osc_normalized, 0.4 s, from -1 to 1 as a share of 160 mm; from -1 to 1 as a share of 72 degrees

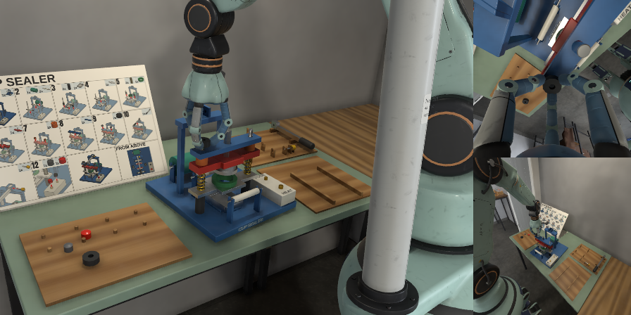R 395 168 200, 1 0 -100, -99 -14 -1, 26, tips 0 -21 146, 18 10 146, -18 10 146. Base. Camera -325 650 571, 71 -57 -43, -60 -80 7

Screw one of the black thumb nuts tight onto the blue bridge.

[0.000, 0.000, -0.010, 0.000, 0.000, 0.000, 0.85, 0.000, 0.000, 0.000, 0.000, 0.000, 0.000, 0.000, 0.000, 0.000, 0.000, 0.000, 0.000]
